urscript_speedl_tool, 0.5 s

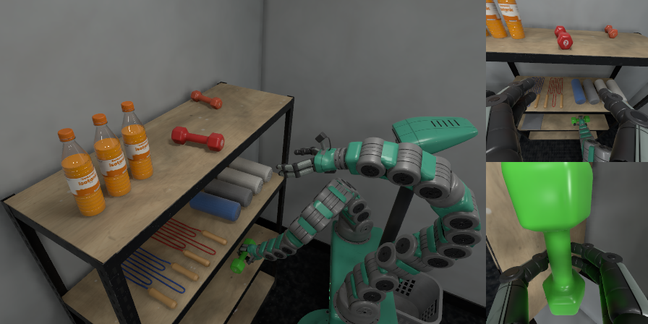R -7 1336 1086, -61 66 43, -61 -74 28, 21, tips 0 -28 147, 12 9 144, -12 11 144. L 145 522 776, -79 37 49, 53 0 85, 97, tips 0 58 145, 12 -56 147, -12 -56 147. Camera 2061, 0 56 83, 100 0 0

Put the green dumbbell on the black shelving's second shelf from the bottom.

speedl(in_tool([-0.080, -0.017, 0.092, -0.10, -0.29, 0.26]), a=5) # right
rq_move(243) # right
set_thumb([0.000, 0.000, 0.000]) # right
set_index([0.000, 0.000, 0.000]) # right
set_middle([0.000, 0.000, 0.000]) # right
speedl(in_tool([0.000, 0.000, 0.000, 0.00, 0.00, 0.00]), a=5) # left
rq_move(59) # left
set_thumb([0.000, 0.000, 0.000]) # left
set_index([0.000, 0.000, 0.000]) # left
set_middle([0.000, 0.000, 0.000]) # left
